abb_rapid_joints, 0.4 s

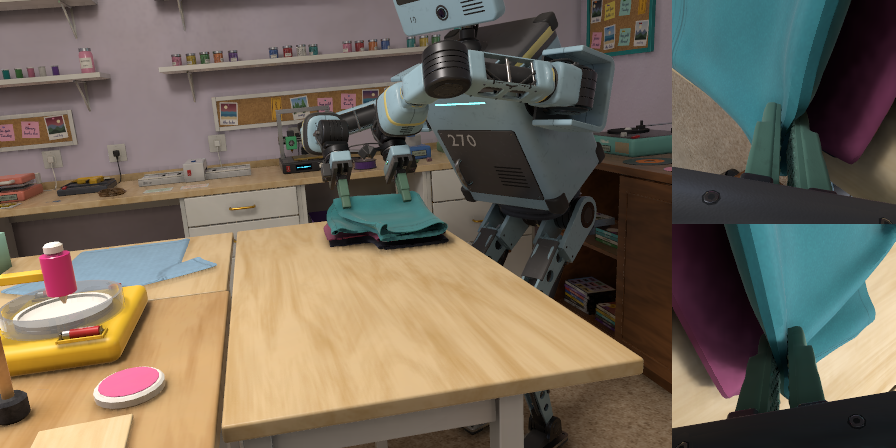R joints 105 42 -79 115 72 -58 -82, 518 -62 830, 27 54 -80, 34 72 60, 8. L joints 137 -10 -111 104 95 -102 85, 384 5 829, 26 54 -80, -34 -72 -60, 7. Torso joints 323. Base. Camera 1285 1018 1099, -55 -81 -23, -81 58 -9
T_ROB_R: MoveAbsJ [104.9,42.2,-79.3,114.8,72.0,-57.6,-82.2], vmax, fine, tool0;
T_ROB_R: g_MoveTo 7.8;
T_ROB_L: MoveAbsJ [136.5,-10.2,-110.8,103.7,94.8,-101.5,84.8], vmax, fine, tool0;
T_ROB_L: g_MoveTo 6.9;
Set_torso [323.3];
Set_base [0.0,0.0,0.0];

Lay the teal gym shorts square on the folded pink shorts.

T_ROB_R: MoveAbsJ [103.9,45.3,-80.4,116.7,71.5,-54.5,-82.9], vmax, fine, tool0;
T_ROB_R: g_MoveTo 5.2;
T_ROB_L: MoveAbsJ [132.0,-12.3,-109.1,101.2,92.3,-105.9,85.9], vmax, fine, tool0;
T_ROB_L: g_MoveTo 5.7;
Set_base [0.0,0.2,0.0];
